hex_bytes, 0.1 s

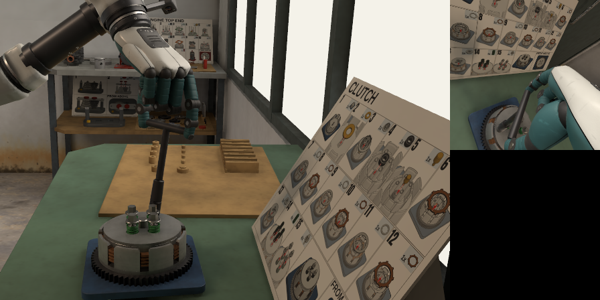R -76 176 732, 1 100 -1, 77 -2 -64, 52, tips 15 0 124, 15 90 125, 7 44 64, -10 42 57, -22 41 52. Base. Camera 1175, 1 28 96, 100 -4 0

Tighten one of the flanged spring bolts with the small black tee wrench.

7AF7FF7FF8008008009B2800800800800800800800800800800800800800800800800800800
